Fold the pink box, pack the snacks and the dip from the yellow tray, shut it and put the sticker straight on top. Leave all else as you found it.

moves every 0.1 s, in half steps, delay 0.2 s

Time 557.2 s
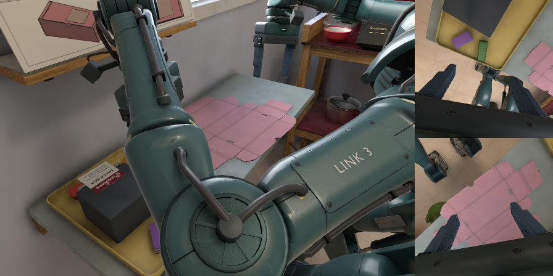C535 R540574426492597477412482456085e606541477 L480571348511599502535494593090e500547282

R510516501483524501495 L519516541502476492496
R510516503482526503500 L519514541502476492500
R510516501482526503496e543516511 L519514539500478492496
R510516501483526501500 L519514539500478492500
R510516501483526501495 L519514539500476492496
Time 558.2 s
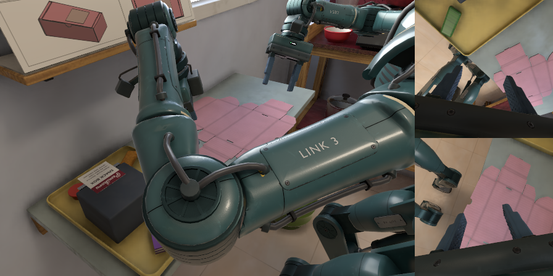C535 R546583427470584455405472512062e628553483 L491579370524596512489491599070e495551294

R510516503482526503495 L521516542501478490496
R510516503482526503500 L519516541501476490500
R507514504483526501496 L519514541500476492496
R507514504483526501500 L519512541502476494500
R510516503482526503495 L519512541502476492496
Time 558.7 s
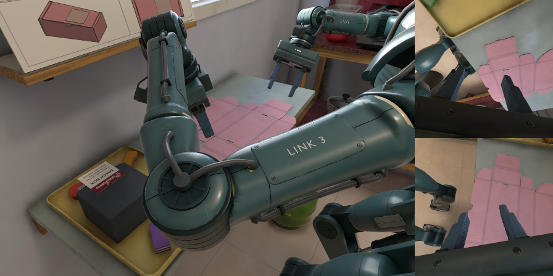C535 R548587429459577451410474535052e640557483 L496582380528594517469492595062e494555300

R511516503484526504500 L521512540500476492500
R509514505482524503495 L519512541500476492496
R508516507483524501500 L518514543502478492500
R511516505483526501495 L516514543502476492496
R513516506482526503500 L519514541500476492500
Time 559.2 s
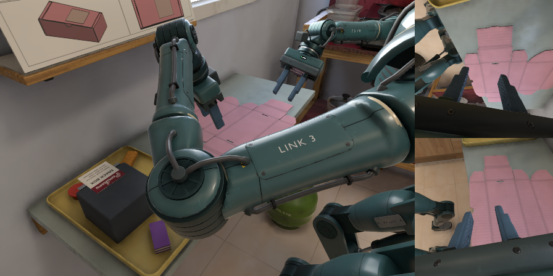C535 R550591430444567451423481561038e651560481 L501586392530592525447494584050e493559306

R510514507482526503495 L519512541500476492496
R508516507483526501500 L519512541500478492500
R509516505483526501496 L519512541502478492500
R511518505484526504500 L521520540502482492500
R511520503484526504493 L523530541504488493500
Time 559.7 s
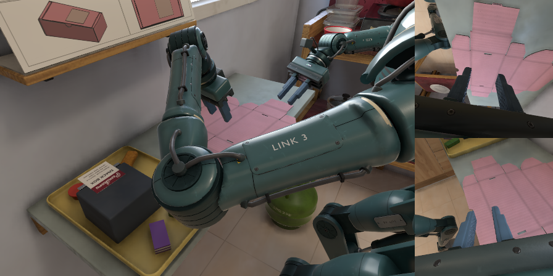C535 R553595432432559456441491580024e662561479 L506589403531589532430499571042e493563313

R514530494486524506500 L523538541504494495500
R516540482488522511493 L522544538506498495503e506522521
R519548472491520516500 L523544534506500495500
R520550468493518517491e538554457 L520542531505500497496
R521546471495516515500e538556451 L520536529505500497500
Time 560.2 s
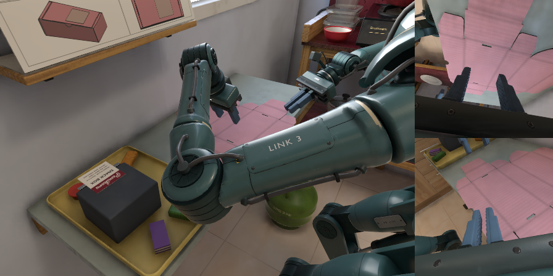C535 R557603430420548466460499592009e670564475 L512599414533586538424501565045e495568319

R518542476496516513500 L517532528505500497500
R515540477497514511500 L517530528505500497500
R513546485498512508500 L517530528503500497500
R508552494498508506500 L518532529503500497500
R502548499 L516526524503500497500
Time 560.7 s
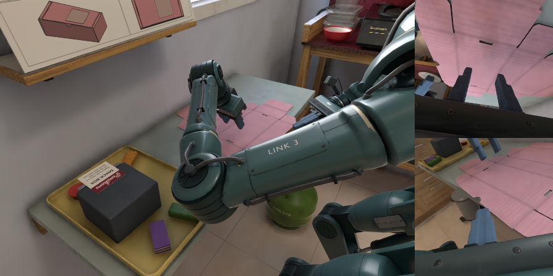C535 R562614424411537475472499596000e681580461 L516607421536584541424500565041e497574324

R498534499 L509520517
R498518501 L505510510502500499500
hold
R500502500 L500500500
hold
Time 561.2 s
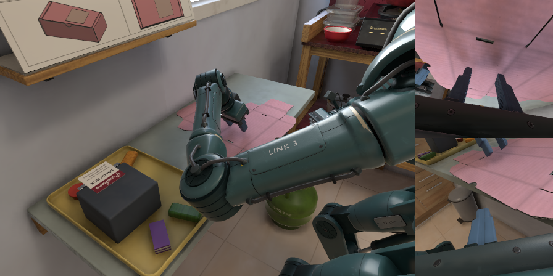C535 R562624423409534478476499597000e683586453 L520613427538582543424500566041e500578328

hold
L500502500
L500506500
L498508499
L498508499
L500508500
L500508500
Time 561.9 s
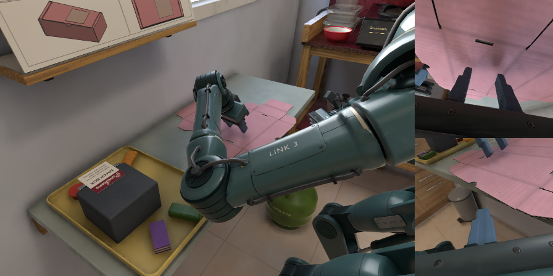C535 R562624423409535478476499597000e683586453 L520614427538582543424500565041e500579328

L500506500
L500506500
L500506500
L500508500
L500508500
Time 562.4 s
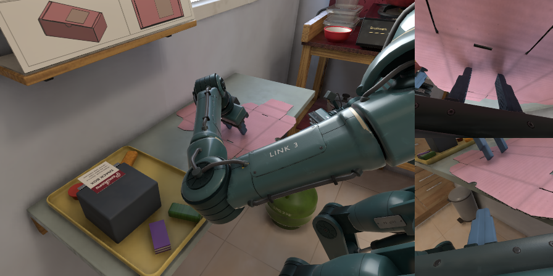C535 R562624423409535478476499597000e683586453 L520616427538582543424500565041e500579328

L500510500
hold
hold
R497500503
R494498505e499502498
R491498510
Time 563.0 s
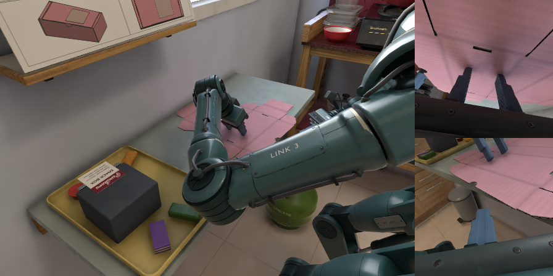C535 R562624423409534478476499597000e683586453 L520616427538582544424500565041e501580327

R488498511
R485496514
R485496514
R488492511e493502504
R492486506
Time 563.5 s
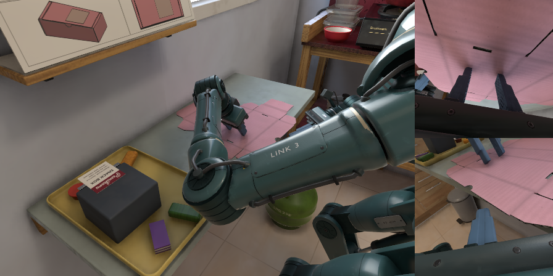C535 R560623425409534478476499597000e681587454 L520616427538582544424500565041e501579327

R495480503
R497476503e502498499
R495474503
R493476502
R492474506e498502501
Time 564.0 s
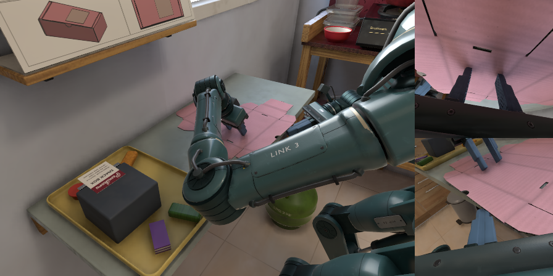C535 R558620427409535478476499597000e680586455 L520616427538582544424500565041e501579327

R489474507 L502514499
R488476507 L502516499
R483478507e491506501
R483480509
R484484510
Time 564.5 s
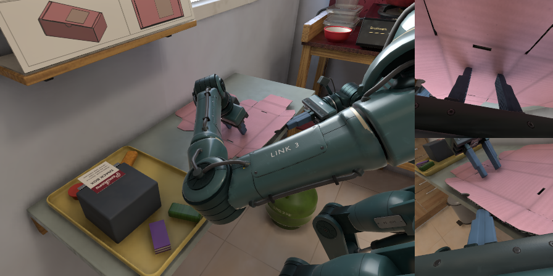C535 R557614428409535478476500597000e680586456 L519616427538581544424500565040e501579328

R485486508
R488490505
hold
hold
hold
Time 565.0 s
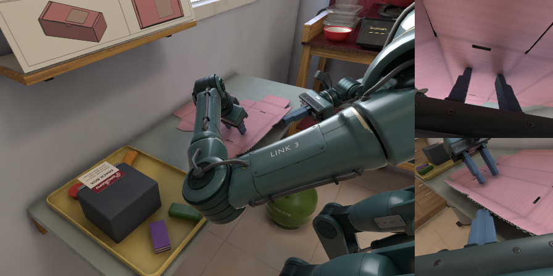C535 R555611430409535478476499597000e678586457 L519616427538581544424500565040e501579328

hold
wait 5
L506516495
L506518495
hold
L505520497
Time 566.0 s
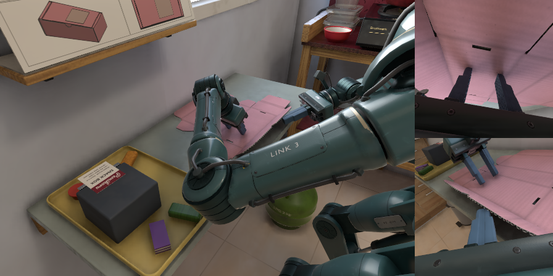C535 R555611430409535478476499597000e678586457 L519616427538581544424499565040e501579328

L505522497
L506524495
hold
L506526495
hold
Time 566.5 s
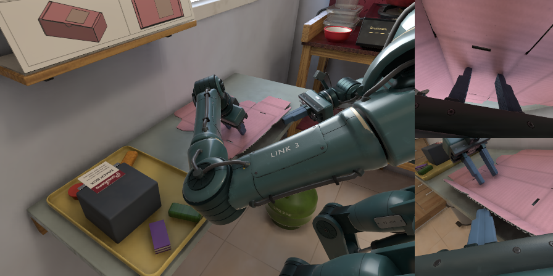C535 R555612430409536478476499597000e678586457 L519616427538581544424499565040e501579328

L505526497
hold
hold
R494492500
R491490501
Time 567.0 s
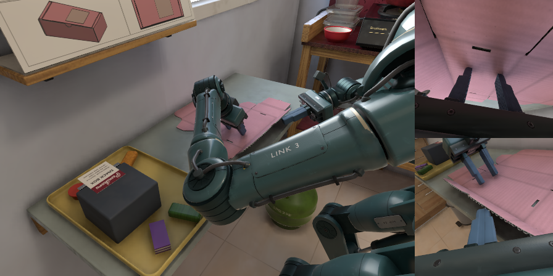C535 R554612430409536478476499597000e678586457 L519616427538581544424500566040e501580328

R487490502
R482488503499498504500
R480488504
R477490506
R476492503
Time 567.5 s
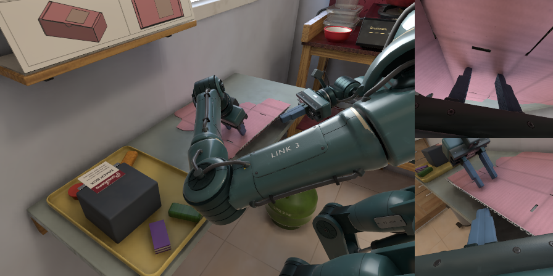C535 R552610431409535477475500597000e676587458 L519616427538581544424500566040e501580328

R475494505
R475496505
R474498504
R474502504
R475504507
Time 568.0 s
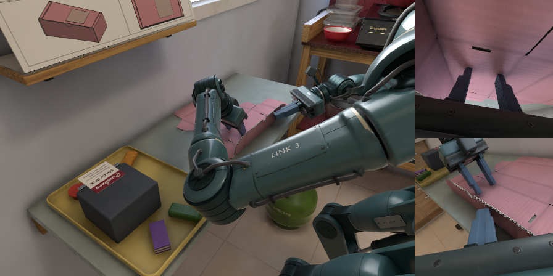C535 R548609432409534477475499597000e672588459 L519616427538581544424500565040e501580328

R479506506
R482508505
R484508504
R485508502
hold
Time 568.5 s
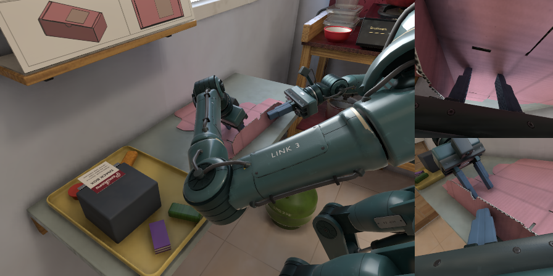C535 R543609433409534477475499597000e668590459 L519616427538581544424500565040e501580328

hold
hold
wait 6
R498504499
R502502499
R507502496
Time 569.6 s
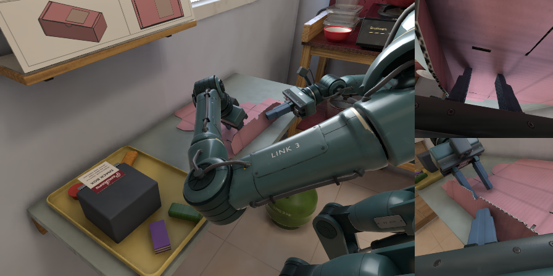C535 R542609434409534477475499597000e667591459 L519616427538581544424500565040e501580328

R512500495
R518500497501502498500
R521502498
R521502498
R520502498
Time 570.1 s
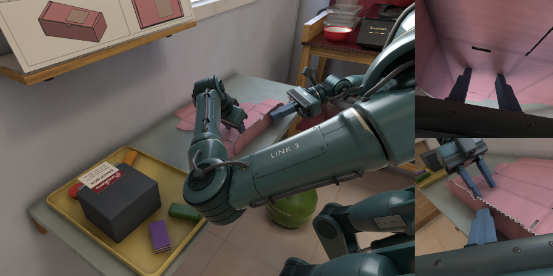C535 R545609432409534477475499597000e669590458 L519616427538581544424500565040e501580328

R513502500
R508500500
hold
hold
hold
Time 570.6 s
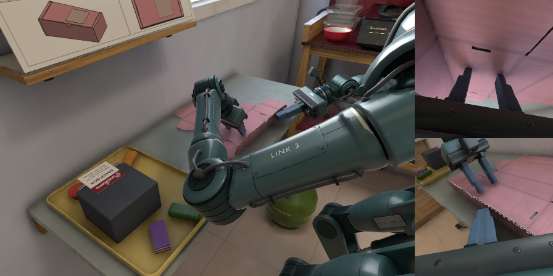C535 R550609431409535478476499597000e674589457 L519616427538581544424500565040e501580328

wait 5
R499502502
hold
R499502504
hold
hold
hold
R499504502 L503522497
R500504500 L503520497496498501500
L502514499
R499502498 L502506499498496501500
R499502496 L500500500
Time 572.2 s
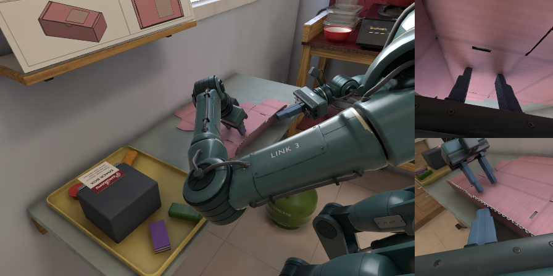C535 R550609431409535478476499597000e674588458 L519616427538581544424500565040e501580328

R502502494 L499492502500496500500
R502502494 L494488506
R503504497 L489490509500498500500
R503504497 L486496512
R502504494 L485500514
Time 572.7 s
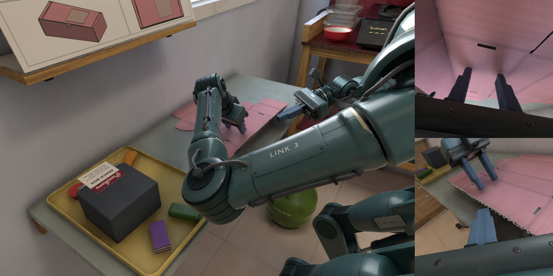C535 R551610430409535478476499597000e675589456 L519615427536582545422500563041e500579328

R502502494 L485500514
R503502497 L484502512
R503502497 L489508509
R501502496 L492514506
R501502496 L495516503
